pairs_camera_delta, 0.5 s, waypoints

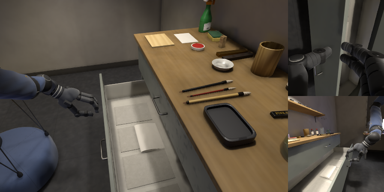R -261 74 952, 66 49 57, 71 -65 -28, 20, tips 0 -21 177, 15 21 178, -15 21 179. Camera 890, -2 -79 -61

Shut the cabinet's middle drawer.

position x=-8 y=+66 z=+45 rotation rx=-0.7 ry=-1.6 rz=+2.5 grip=+1 thumb thumb_x=+0 thumb_y=+0 thumb_z=+0 index index_x=+0 index_y=+0 index_z=+0 middle middle_x=+0 middle_y=+0 middle_z=+0
